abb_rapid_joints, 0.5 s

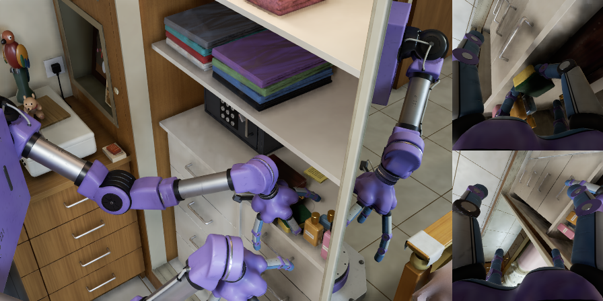R joints 39 -2 96 89 -157 61, 678 -155 116, 28 35 -89, 88 27 38, 195, tips 0 -110 179, 109 0 179, 0 109 179, -109 0 179. L joints 52 -15 55 9 -105 -25, 830 152 19, 38 19 -90, -42 91 1, 45, tips 0 33 178, 116 0 177, 0 -31 177, -116 0 177. Camera 550 -926 1166, 7 78 -62, 100 -9 0
T_ROB_R: MoveAbsJ [38.7,-1.6,96.3,88.7,-156.6,60.7], vmax, fine, tool0;
T_ROB_R: g_MoveTo 195.4;
T_ROB_R: Set_thumb [0.0,-109.6,178.9];
T_ROB_R: Set_index [109.4,-0.1,179.0];
T_ROB_R: Set_middle [0.0,109.4,179.0];
T_ROB_R: Set_ring [-109.4,-0.1,179.0];
T_ROB_L: MoveAbsJ [51.7,-14.5,55.5,9.5,-104.8,-25.5], vmax, fine, tool0;
T_ROB_L: g_MoveTo 44.7;
T_ROB_L: Set_thumb [0.0,32.9,177.7];
T_ROB_L: Set_index [115.8,0.0,176.9];
T_ROB_L: Set_middle [-0.3,-31.5,176.9];
T_ROB_L: Set_ring [-115.5,0.0,177.3];

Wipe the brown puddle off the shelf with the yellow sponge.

T_ROB_R: MoveAbsJ [38.7,-1.5,96.3,88.8,-156.5,60.7], vmax, fine, tool0;
T_ROB_L: MoveAbsJ [49.4,-15.9,67.4,15.1,-115.5,-27.0], vmax, fine, tool0;
T_ROB_L: g_MoveTo 29.7;
T_ROB_L: Set_thumb [0.0,30.1,175.8];
T_ROB_L: Set_index [115.6,0.0,177.0];
T_ROB_L: Set_middle [-0.1,-26.7,175.1];
T_ROB_L: Set_ring [-115.4,0.0,177.4];
